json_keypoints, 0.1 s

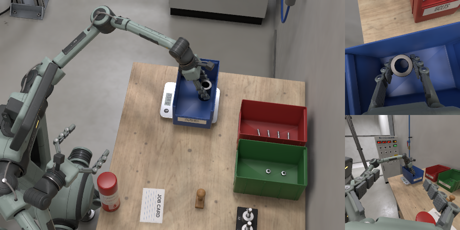R 382 -127 326, 41 91 -7, 87 -41 -27, 116. L 707 301 68, 45 0 -89, 0 -100 0, 46. Camera 711 -957 1747, -6 56 -83, 99 13 2
{"right": {"points": [332.4, -236.2, 334.1, 322.5, -99.0, 344.0, 440.8, -155.2, 307.4]}, "left": {"points": [653.3, 301.0, 175.1, 707.1, 267.9, 67.9, 707.3, 333.7, 67.9]}}

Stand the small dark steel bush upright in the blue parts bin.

{"right": {"points": [331.9, -236.4, 334.0, 322.0, -99.2, 343.9, 440.3, -155.4, 307.3]}, "left": {"points": [652.5, 300.9, 176.2, 706.2, 272.4, 69.0, 706.4, 328.7, 68.8]}}
